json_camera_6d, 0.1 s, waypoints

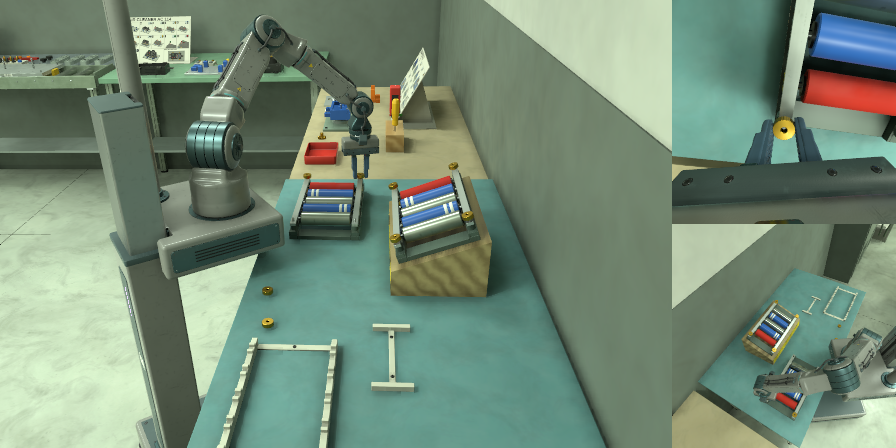R 77 -158 1878, 2 89 46, -99 9 -12, 24. Base. Camera 1637, -3 -89 -46
{"arm": {"position": [0.077, -0.158, 1.878], "rotation": [0.152, 0.452, -0.879, -0.988, 0.090, -0.124], "gripper": 0.024}, "base": [0.000, 0.000, 0.000]}

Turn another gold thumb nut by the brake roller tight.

{"arm": {"position": [0.078, -0.158, 1.877], "rotation": [-0.309, 0.440, -0.843, -0.951, -0.117, 0.287], "gripper": 0.000}, "base": [0.000, 0.000, -0.001]}
